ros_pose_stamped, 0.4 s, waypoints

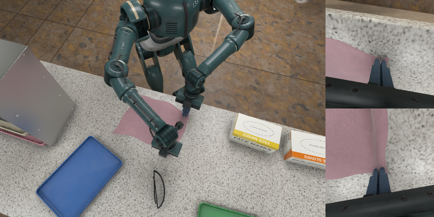R 599 -336 13, -1 0 -100, 77 64 0, 2. L 481 -176 16, 19 -23 -95, 78 63 0, 2. Camera 806 -447 891, -40 19 -89, 46 89 -1
right_pose: {position: {x: 0.5990, y: -0.3358, z: 0.0133}, orientation: {x: -0.422, y: -0.906, z: 0.001, w: 0.003}}
right_gripper: {position: 0.0020}
left_pose: {position: {x: 0.4813, y: -0.1758, z: 0.0156}, orientation: {x: 0.425, y: 0.892, z: -0.066, w: 0.136}}
left_gripper: {position: 0.0020}

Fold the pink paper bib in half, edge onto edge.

right_pose: {position: {x: 0.5983, y: -0.3366, z: 0.0113}, orientation: {x: -0.422, y: -0.906, z: 0.001, w: 0.003}}
right_gripper: {position: 0.0000}
left_pose: {position: {x: 0.4814, y: -0.1757, z: 0.0126}, orientation: {x: 0.426, y: 0.892, z: -0.065, w: 0.135}}
left_gripper: {position: 0.0000}
